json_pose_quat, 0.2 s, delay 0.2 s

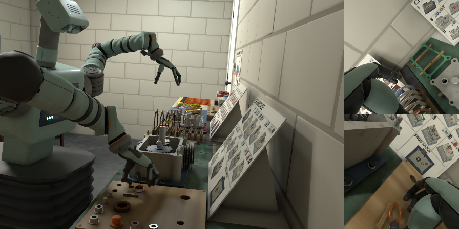R 460 -135 893, 0 0 -100, 99 12 0, 27, tips 13 12 91, 13 67 92, 5 36 62. L 353 423 1132, 0 0 -100, -99 -16 0, 81, tips 13 10 103, 18 -89 104, 3 -90 105. Camera 741 -872 1241, -26 95 -18, 96 28 6
{"right": {"position": [0.460, -0.135, 0.893], "rotation": [0.003, -0.663, -0.749, -0.001], "gripper": 0.027, "thumb": [0.013, 0.012, 0.091], "index": [0.013, 0.067, 0.092], "middle": [0.005, 0.036, 0.062]}, "left": {"position": [0.353, 0.423, 1.132], "rotation": [0.001, 0.760, -0.649, 0.001], "gripper": 0.081, "thumb": [0.013, 0.010, 0.103], "index": [0.018, -0.089, 0.104], "middle": [0.003, -0.090, 0.105]}}

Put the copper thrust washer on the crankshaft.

{"right": {"position": [0.459, -0.136, 0.884], "thumb": [0.013, 0.012, 0.090], "index": [0.013, 0.066, 0.091]}}
